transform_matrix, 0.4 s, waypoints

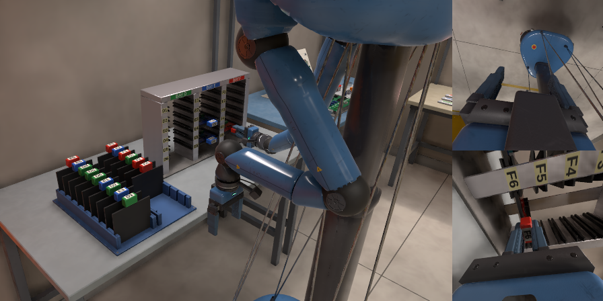R 605 -405 78, 100 -8 0, 0 0 100, 20. L 150 216 124, 0 0 -100, 0 -100 0, 94. Base. Camera -376 886 792, 56 -69 -45, -76 -64 5
right matrix: 0.082 0.000 0.997 0.605 0.997 -0.001 -0.082 -0.405 0.001 1.000 0.000 0.078; gripper: 0.020
left matrix: 1.000 0.001 -0.001 0.150 0.001 -1.000 0.003 0.216 -0.001 -0.003 -1.000 0.124; gripper: 0.094
base: 0.000 0.000 0.000

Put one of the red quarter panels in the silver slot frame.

right matrix: 0.082 -0.005 0.997 0.606 0.997 -0.005 -0.082 -0.404 0.006 1.000 0.005 0.078; gripper: 0.031
left matrix: 1.000 0.002 -0.003 0.150 0.002 -1.000 -0.006 0.216 -0.003 0.006 -1.000 0.124
